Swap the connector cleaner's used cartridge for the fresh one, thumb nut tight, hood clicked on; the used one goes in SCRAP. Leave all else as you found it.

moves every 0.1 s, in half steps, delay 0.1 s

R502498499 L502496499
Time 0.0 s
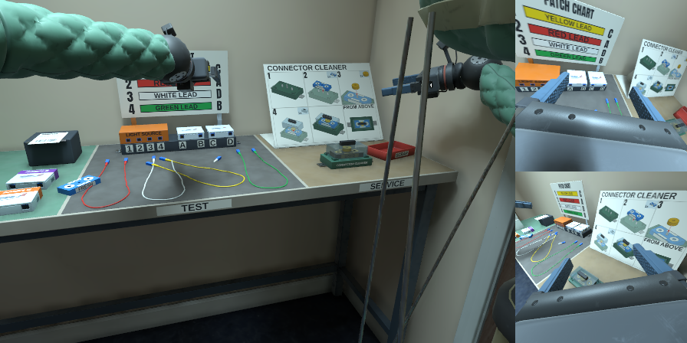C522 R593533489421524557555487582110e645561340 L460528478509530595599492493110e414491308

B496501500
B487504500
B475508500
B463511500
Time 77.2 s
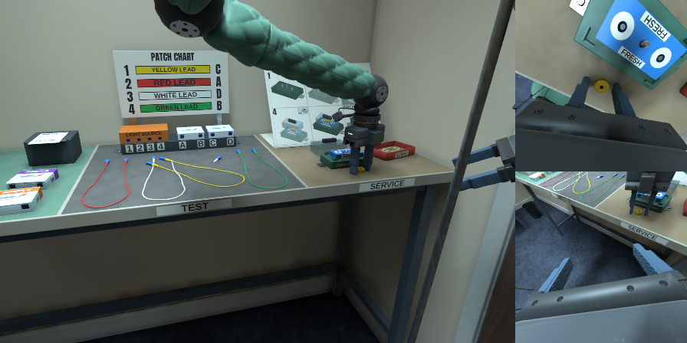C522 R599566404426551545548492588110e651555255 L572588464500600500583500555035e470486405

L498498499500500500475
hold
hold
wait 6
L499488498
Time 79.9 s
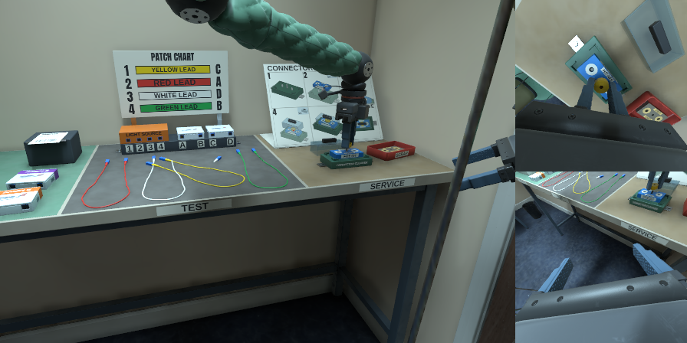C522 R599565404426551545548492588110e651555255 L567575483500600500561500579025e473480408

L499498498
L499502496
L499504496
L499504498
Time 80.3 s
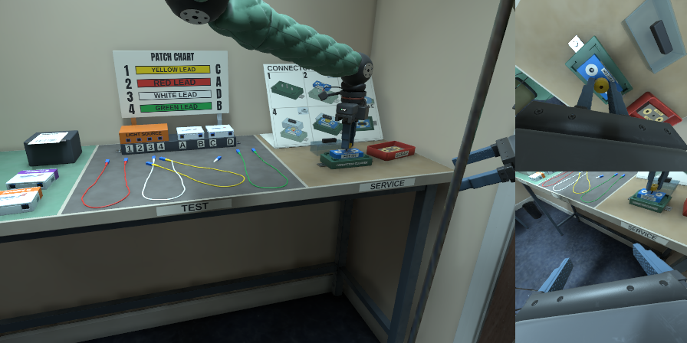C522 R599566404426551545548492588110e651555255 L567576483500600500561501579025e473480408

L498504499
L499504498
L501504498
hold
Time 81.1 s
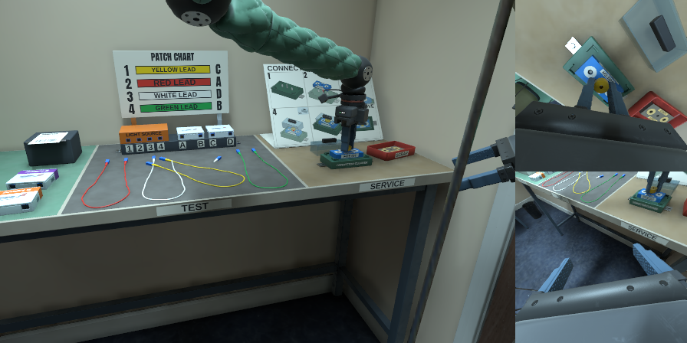C522 R599565404426551545548492588110e651555255 L567577483500600500568500573025e474481408

L499500496500552500500
L499500496500568500500
L499500496500584500500
L499502498500594500500e510486507
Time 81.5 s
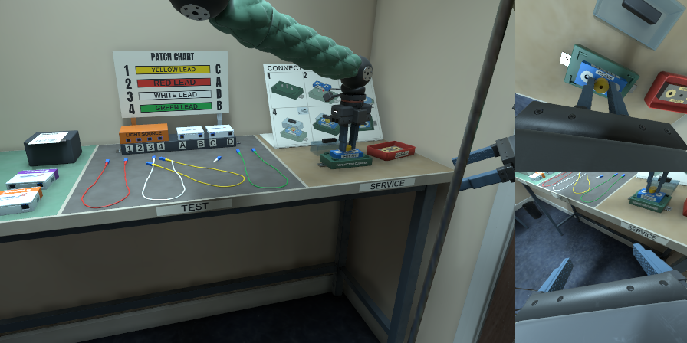C522 R599566404426551545548492588110e651555255 L567577483500600500593500538025e474479409

L499502498500596500500
L499502498500596500500
L499502498500594500500e510490507
L499502498500578500500
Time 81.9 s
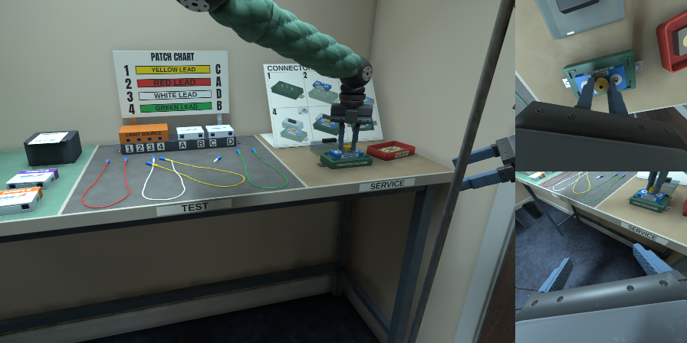C522 R599566404426551545548492588110e651555255 L567577483500600500595500470025e474475411

L499502498500558500500
L499502498500530500500
L499502496500510500500
hold
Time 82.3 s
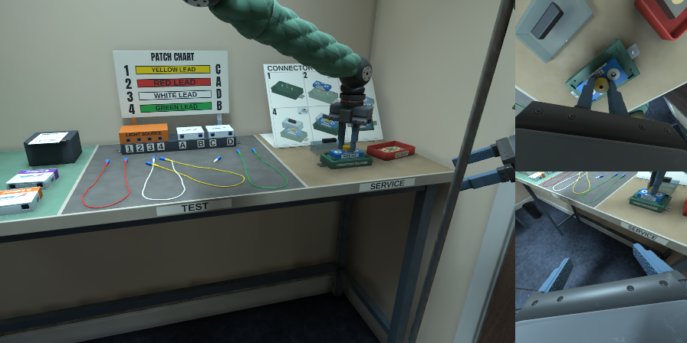C522 R599566404426551545548492588110e651555255 L567577483500600500580500439025e474473412

hold
L499496498
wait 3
L499496498500500500510
hold
hold
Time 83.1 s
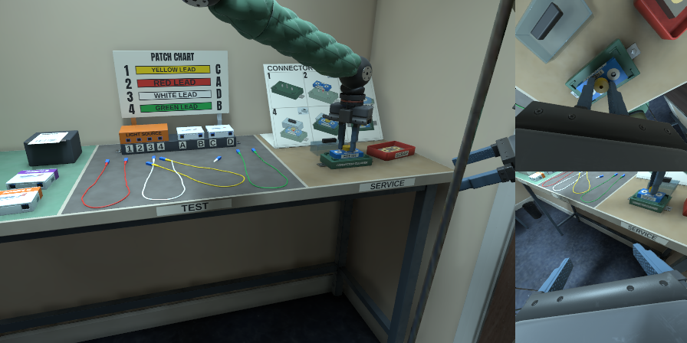C522 R599566404426551545548492588110e651555255 L567577483500600500579500439025e474473412

hold
hold
hold
L501498498500492500500
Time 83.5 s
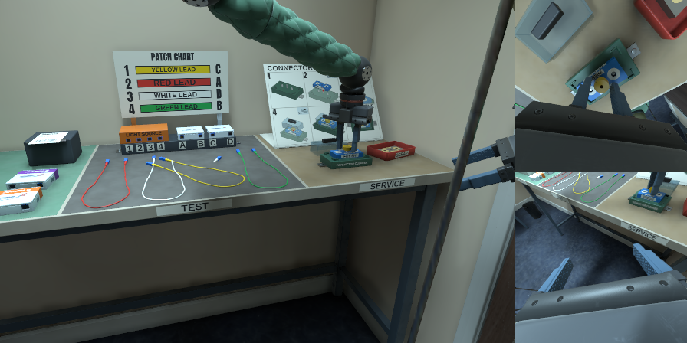C522 R599565404426551545548492588110e651555255 L566577483500600500579500439035e474473412

L501502498500470500500
L499502496500442500500
L499500498500414500500e508520494
L498496499502394501500
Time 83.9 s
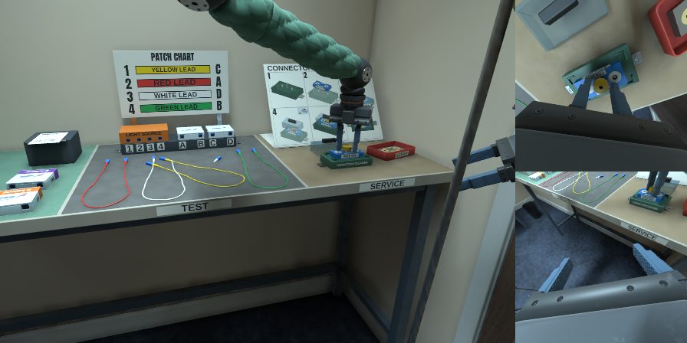C522 R599566404426551545548492588110e651555255 L567578483500600500594500465035e474475411

L499496498502386501500
L499498496500386500500e509524492
L499498498500386500500
L501496498500384500500
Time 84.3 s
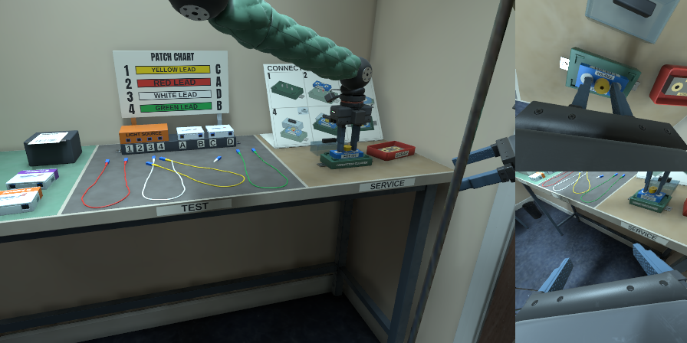C522 R599565404426551545548492588110e651555255 L567578483500600500590500544035e473479409

L499498498500384500500e509526492
L498496499500384500500
L499498498500384500500
L501498496500384500500e511528491
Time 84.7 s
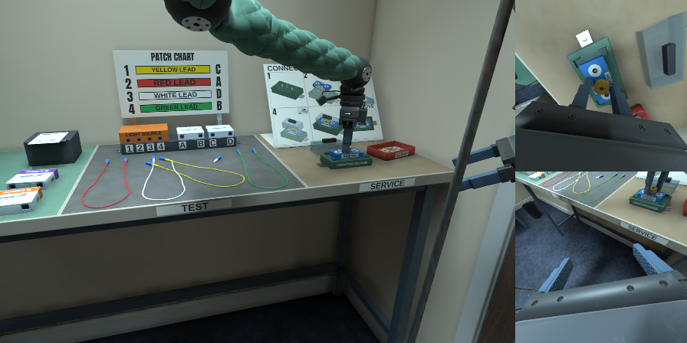C522 R599566404426551545548492588110e651555255 L566578483500600500527500596035e473483407

L501496498500384500500
L500496500500388500500
L499498498500386500500e514530488
L499496498500386500500
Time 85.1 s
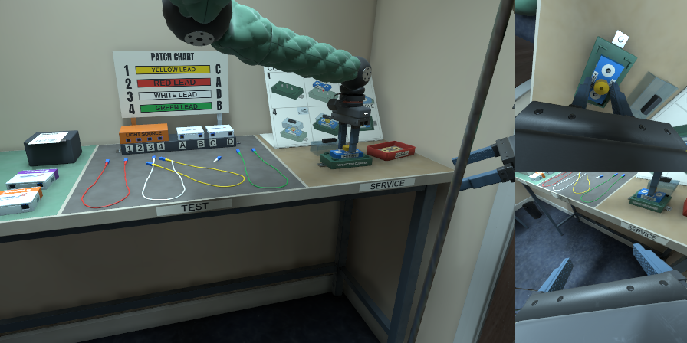C522 R599566404426551545548492588110e651555255 L567578483500600499447501585035e473489404

L501498498500384500500
L501498498500384500500e516530488
L501498498502386501500
L499496498502384501500
